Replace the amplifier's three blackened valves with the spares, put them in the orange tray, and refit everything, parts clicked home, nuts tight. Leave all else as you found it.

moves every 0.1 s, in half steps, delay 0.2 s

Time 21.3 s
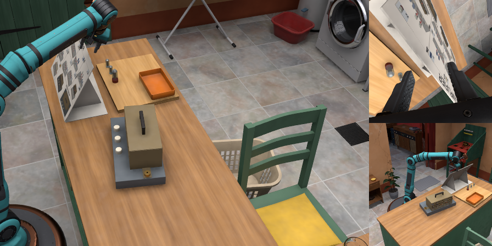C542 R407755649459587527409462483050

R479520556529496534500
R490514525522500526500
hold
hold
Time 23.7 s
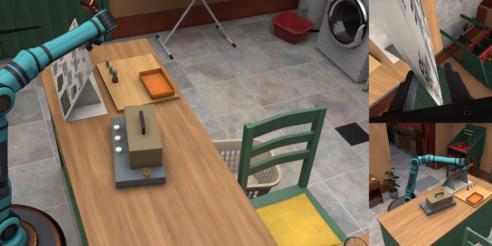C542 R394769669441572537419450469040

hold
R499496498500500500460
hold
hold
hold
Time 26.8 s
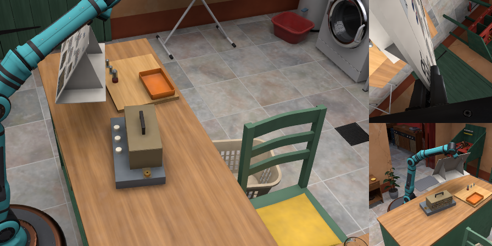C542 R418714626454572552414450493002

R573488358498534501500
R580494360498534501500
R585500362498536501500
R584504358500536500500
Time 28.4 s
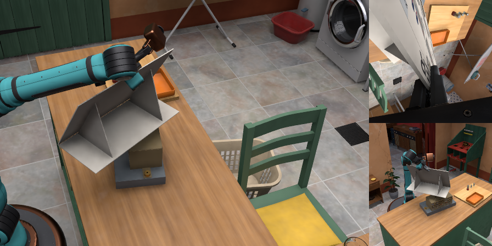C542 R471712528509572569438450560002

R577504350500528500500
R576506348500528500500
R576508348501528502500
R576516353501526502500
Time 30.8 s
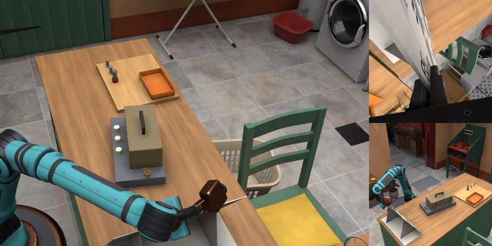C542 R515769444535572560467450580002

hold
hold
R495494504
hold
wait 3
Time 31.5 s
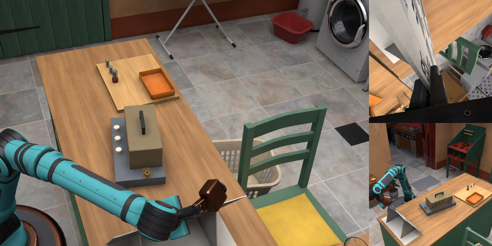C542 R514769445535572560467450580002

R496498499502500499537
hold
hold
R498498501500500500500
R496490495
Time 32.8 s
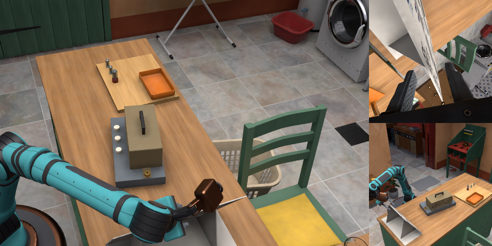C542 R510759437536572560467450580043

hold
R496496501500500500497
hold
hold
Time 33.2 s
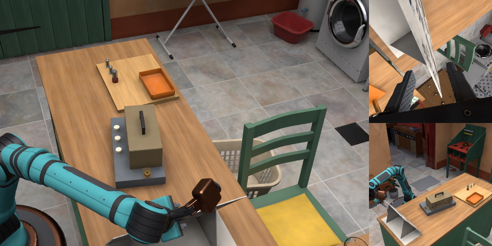C542 R509758436535572560467450580047

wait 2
R498474501
R496456508
R487458541496504508500
R472482578491508518503
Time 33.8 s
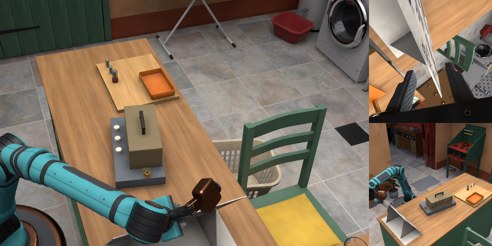C542 R509755436535572560467450580044

R458518612488510527500
R450548623487512530500
R449568621487514530495
R450574619486514528494
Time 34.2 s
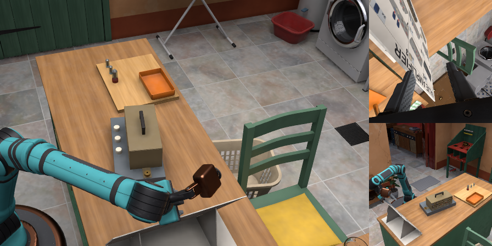C542 R505755449530578555476450583047

R451570621485514529500
R452568625485514529500
R453568626485514529500
R451570627484516527500
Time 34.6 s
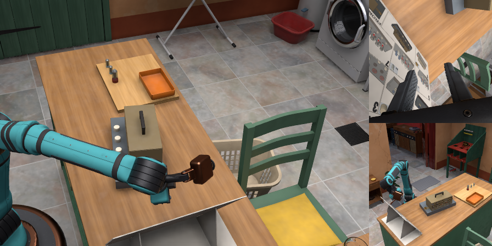C542 R497767470520586547491454588041

R447572628484516527503
R444572630484516527497
R445574627483516525500
R450578623483514525500
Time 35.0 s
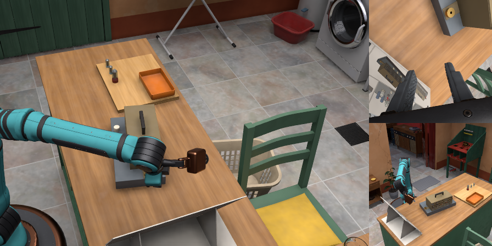C542 R489780492509592537507462592044

R460586609484512520500
R468592591487510517500
R478584565
R485566541
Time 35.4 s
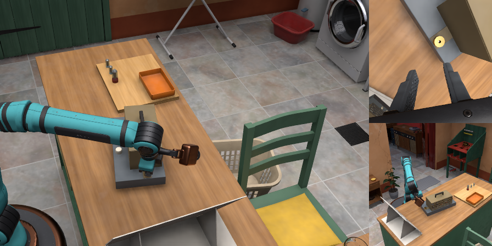C542 R482794512498596527519473594038

R490538520
hold
hold
hold
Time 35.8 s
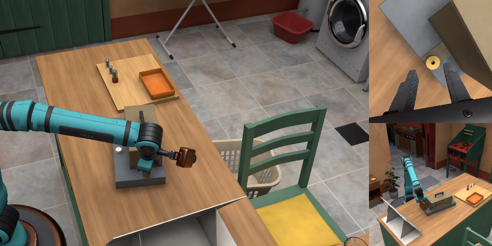C542 R480805519495597525522476595038

R498512507500500500497
R496526514500500500495
R496538520
R496540518
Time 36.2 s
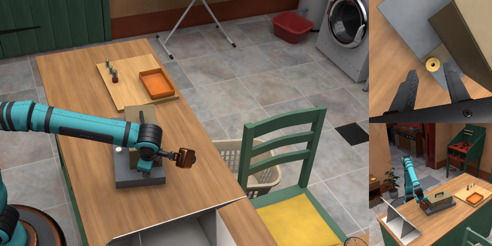C542 R480807520496597526522476595033

R498528511
R498514505
hold
hold
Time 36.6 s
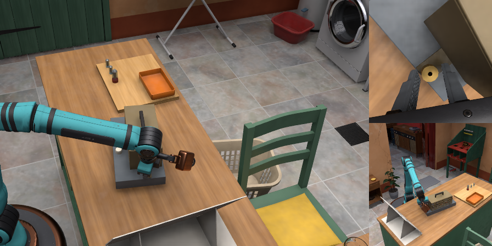C542 R480813522495597525522476595033

hold
R498496501499496498479
R497496499501484496500
R498496501502450487500
R497496503505414477500
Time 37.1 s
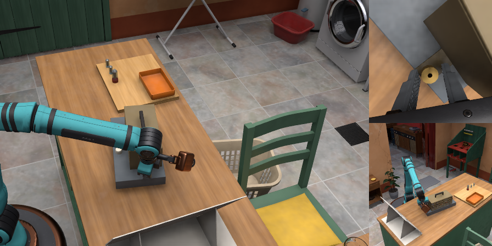C542 R480813522495597525521476595023

R497496503508388470500
R498496505510378467500
R498496505510374467500
R498496505508382470500
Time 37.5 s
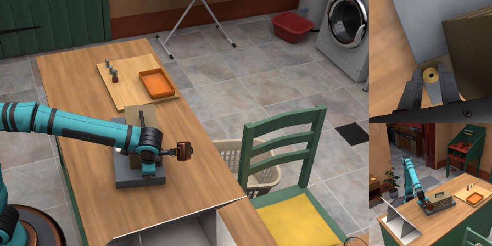C542 R480813522495597524471475592023

R498496505507416478500
hold
R498496505503484497500
hold
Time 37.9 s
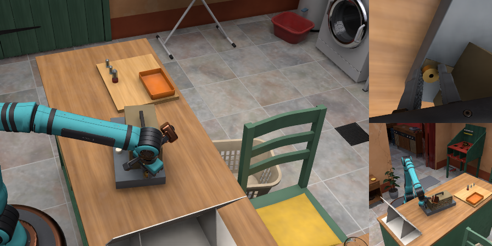C542 R480813522496597524420482557023

hold
hold
R498496505503508501514
R498496505502520506511
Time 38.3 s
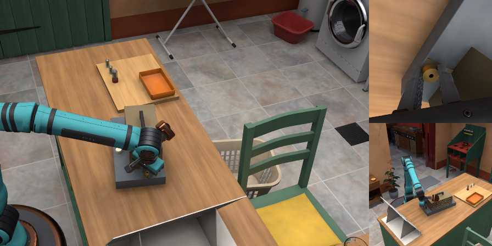C542 R480813522495597524418482554023

R497496503499556515500
R497496499496592525500
R497496499493618530500
R498496501494628532500
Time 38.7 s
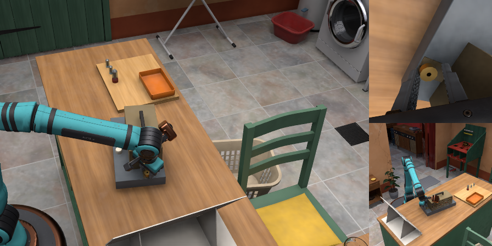C542 R480813523495597525430478568034

R498496501495632534500
R498496501493632534500
R497498499493632534500
R496498499493632534500
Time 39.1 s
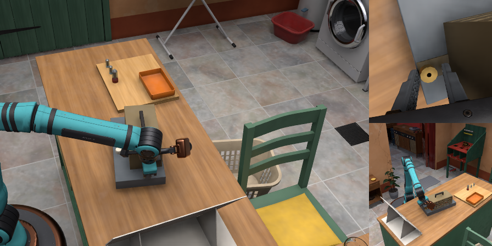C542 R480813522495596526511474596034

R496498499493632534500
R498498501493630534500
R498498501493630534500
R498498501493630534500
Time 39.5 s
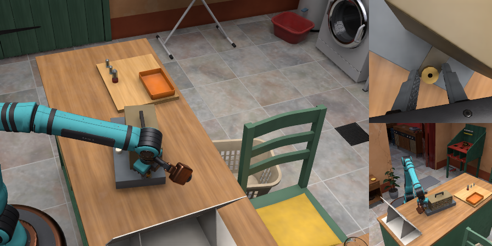C542 R479813522496596526573485567034

R496496501493630534500
R498496501494630536500
R498498501494632536500
R497498499494632536500
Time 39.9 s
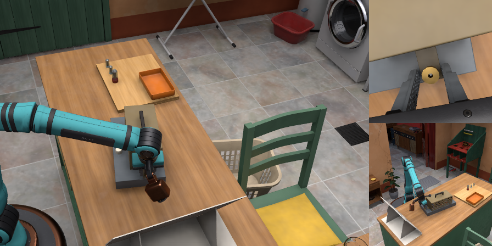C542 R480813522496597526600505497034

R497498499494632536500
R497496499494630536500
R498496501495622534500
R498496501496590525500
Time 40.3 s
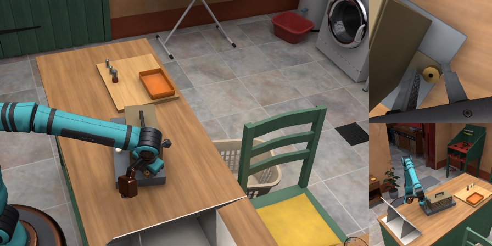C542 R480813522496597525558523422034

R496496501498550513485
R496498501501508502500
R495496504502472493500
R495498504504432482500
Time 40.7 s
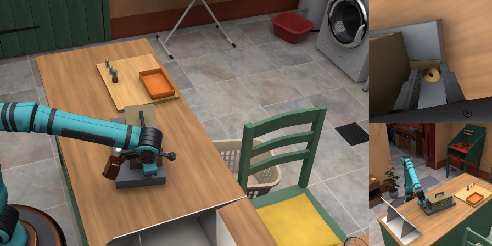C542 R480813522496597525520526405024

R495498504505398473494
R495498504508376468500
R495496504507368466500
R495496504507366466500
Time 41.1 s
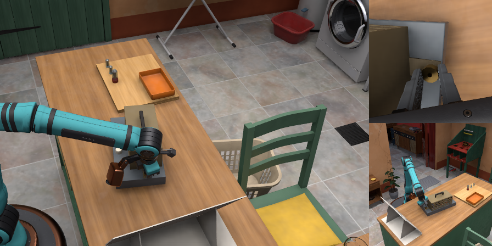C542 R480813522496597525565522427023

R495496504506366464500
R495496504506366464500
R495498504508366463500
R497498503509366465500
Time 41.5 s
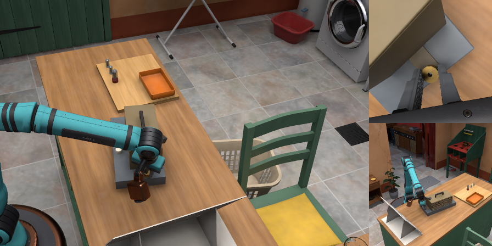C542 R480813522495597525600506496022

R497498503508366463500
R497496503508366463500
R499496503510366461500
R499496503510366463500
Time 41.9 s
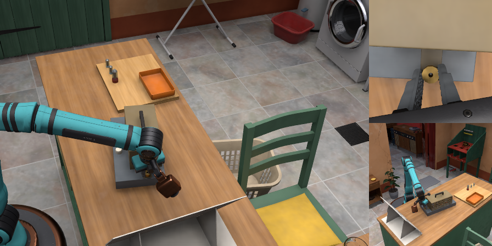C542 R479813522494597525579489560023

R499496503510368463500
R499498504511368464500
R499498504511366464500
R499498504511366464500
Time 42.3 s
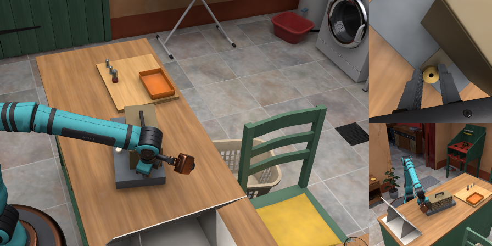C542 R479813522495597524511477597023

R499498504511366464500
R499496504510380467500
R499496504507418478500
hold
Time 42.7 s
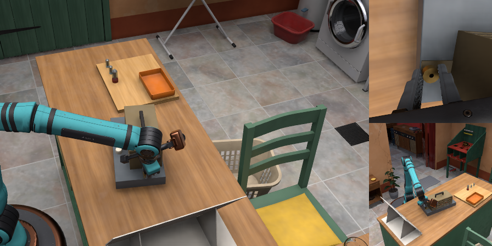C542 R479813522495597524430480568023

R499496504503486497500
hold
hold
R498496505503506501514
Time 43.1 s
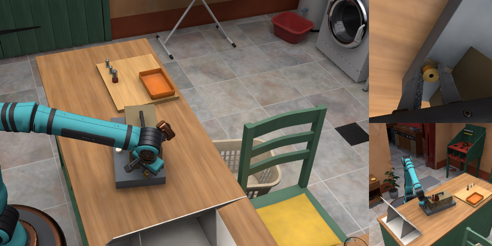C542 R480813522495597524418482555023

R498496505501518504511
R497498503500554513500
R498498501498592524500
R497498499496618531500
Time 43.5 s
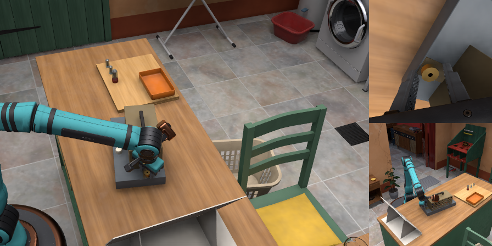C542 R480813523495597525425480563034

R498496501495628534500
R496496501493632534500
R496498501493632534500
R496498501493632534500
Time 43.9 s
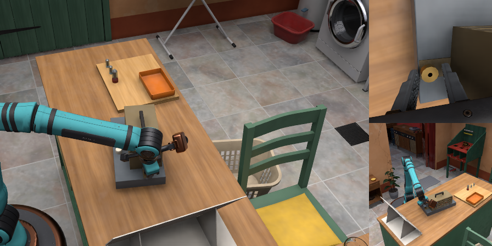C542 R480813522495596526490473596034

R496498501493630534500
R496496501493630534500
R496496501493630534500
R498496501493632534500
